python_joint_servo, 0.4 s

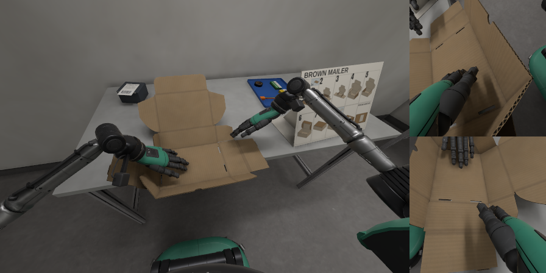R joints 45 52 -30 91 87 -95 -36, 460 -277 858, -35 -9 -93, 38 89 -23, 29, tips 56 104 74, 26 143 97, 4 153 102, -17 142 102, -40 123 85. L joints 38 48 -44 122 64 -81 -23, 386 118 811, -4 22 -97, -23 95 23, 31, tips 55 -104 74, 27 -143 97, 4 -157 97, -18 -143 100, -40 -122 85. Torso joints 224. Base. Head -8 40. Camera 146 -12 1272, 66 -10 -75, -13 -99 2
right.servo_j([0.794, 0.905, -0.522, 1.592, 1.519, -1.657, -0.627])
right.gripper.move(0.029)
right.move_thumb(0.056, 0.104, 0.074)
right.move_index(0.026, 0.143, 0.097)
right.move_middle(0.004, 0.153, 0.102)
right.move_ring(-0.017, 0.142, 0.102)
right.move_little(-0.040, 0.123, 0.085)
left.servo_j([0.658, 0.831, -0.766, 2.122, 1.119, -1.410, -0.399])
left.gripper.move(0.031)
left.move_thumb(0.055, -0.104, 0.074)
left.move_index(0.027, -0.143, 0.097)
left.move_middle(0.004, -0.157, 0.097)
left.move_ring(-0.018, -0.143, 0.100)
left.move_little(-0.040, -0.122, 0.085)
torso.move(0.224)
base.move(0.000, 0.000, 0.000)
head.move(-0.133, 0.700)

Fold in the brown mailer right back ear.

right.servo_j([1.008, 0.815, -0.639, 1.454, 1.360, -1.819, -0.426])
right.gripper.move(0.030)
right.move_index(0.026, 0.143, 0.096)
right.move_middle(0.004, 0.153, 0.101)
right.move_ring(-0.017, 0.145, 0.098)
right.move_little(-0.040, 0.122, 0.085)
left.servo_j([0.685, 0.804, -0.804, 2.092, 1.091, -1.470, -0.380])
left.gripper.move(0.016)
left.move_index(0.027, -0.144, 0.097)
left.move_middle(0.002, -0.137, 0.116)
left.move_ring(-0.017, -0.145, 0.096)
left.move_little(-0.040, -0.123, 0.085)
base.move(0.000, 0.000, 0.001)
